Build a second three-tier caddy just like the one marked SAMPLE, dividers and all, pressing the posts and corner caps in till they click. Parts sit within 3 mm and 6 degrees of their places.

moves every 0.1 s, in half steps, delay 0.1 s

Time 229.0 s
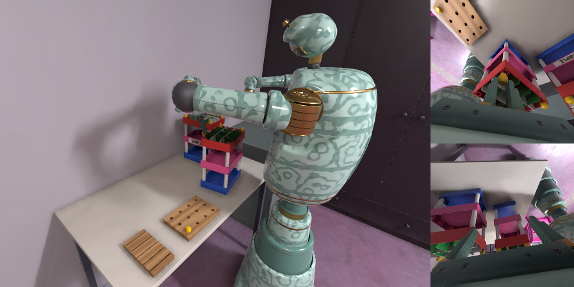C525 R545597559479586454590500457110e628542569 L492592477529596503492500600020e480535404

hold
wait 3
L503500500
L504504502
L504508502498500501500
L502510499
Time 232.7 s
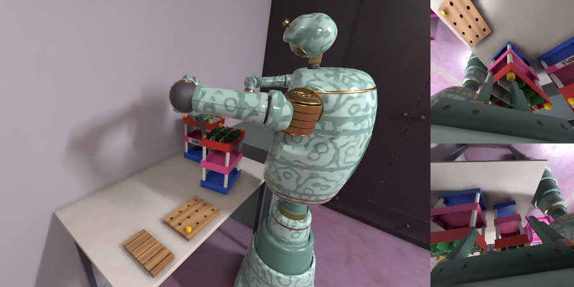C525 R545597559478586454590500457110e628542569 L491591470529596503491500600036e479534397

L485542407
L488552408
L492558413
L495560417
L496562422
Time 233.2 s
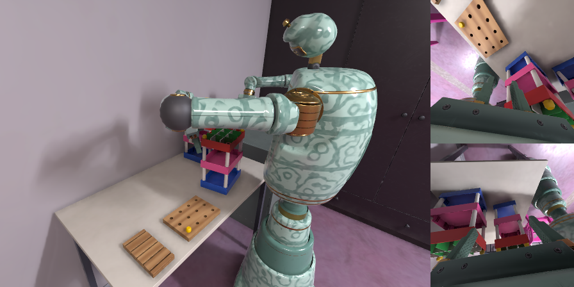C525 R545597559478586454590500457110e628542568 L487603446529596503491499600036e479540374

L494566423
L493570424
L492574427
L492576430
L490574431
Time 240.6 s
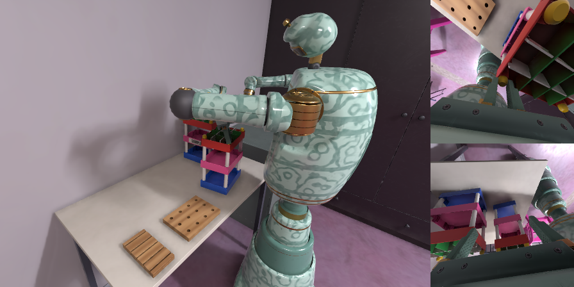C525 R545597559478586454590500457110e628542569 L520598463529596495517500598019e479540400

L500500500
hold
L502496499
L499484498
L499470498500500500534
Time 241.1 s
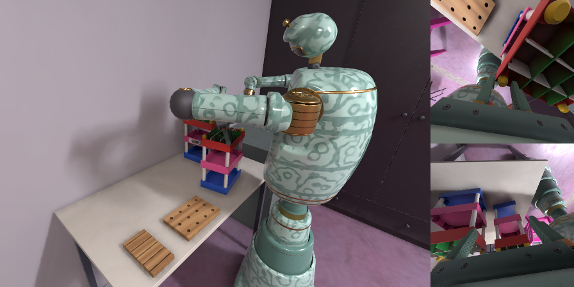C525 R545597559478586454590500457110e628542569 L520598463529596495517500598036e479540400

L499452498
L502436499
L502420499
L503412500
L502416499
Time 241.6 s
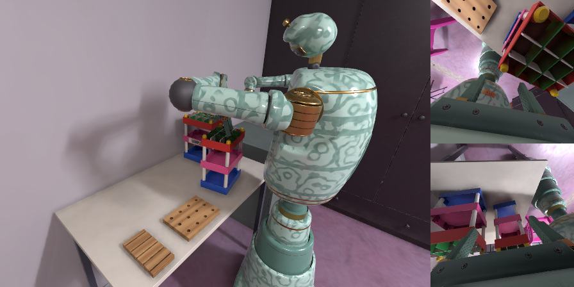C525 R545597559478586454590500457110e628542569 L520584463529596495517500599070e480531399

L500428497
L500444497
L500462500
L500480500
hold
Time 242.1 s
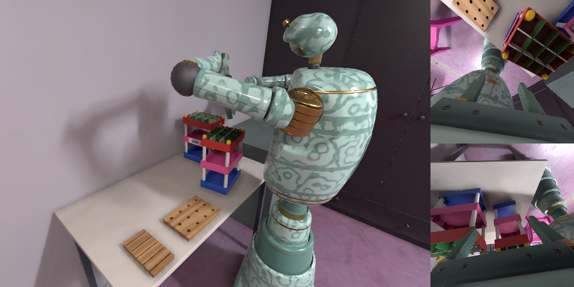C525 R545597559478586454590500457110e628542569 L520566463529596495517500599070e481521399

hold
L502500499
hold
hold
hold
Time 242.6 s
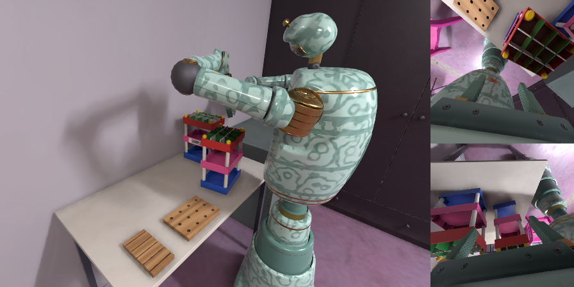C525 R545597559478586454590500457110e628542568 L520565463529596495517500598070e482520399

hold
hold
hold
hold
hold
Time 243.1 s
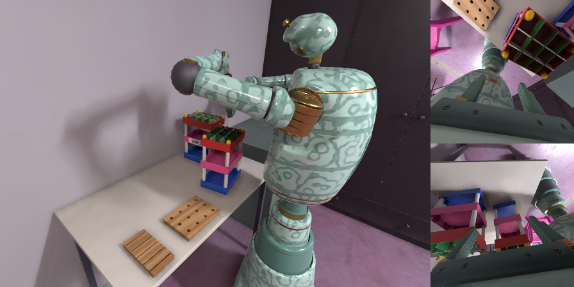C525 R545597559478586454590500457110e628542569 L520565463529596495517500598070e482520399

done
